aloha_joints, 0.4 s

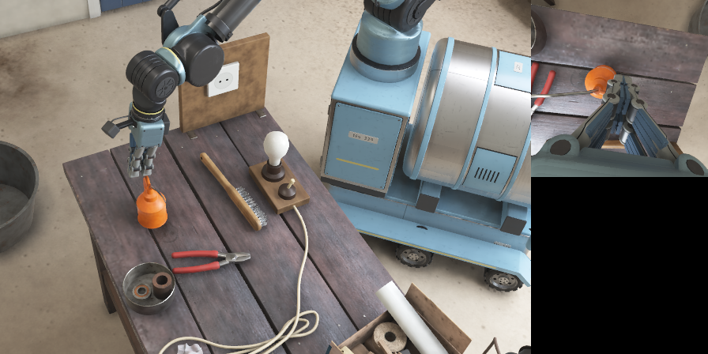R joints -61 40 117 -4 80 22, 680 745 140, 13 11 -98, 65 -76 0, 0. Camera 178 1655 1271, 16 -65 -75, -95 -30 6
[-1.073, 0.704, 2.047, -0.073, 1.402, 0.376, 0.00]

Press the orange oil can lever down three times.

[-1.073, 0.708, 2.059, -0.073, 1.402, 0.376, 0.00]
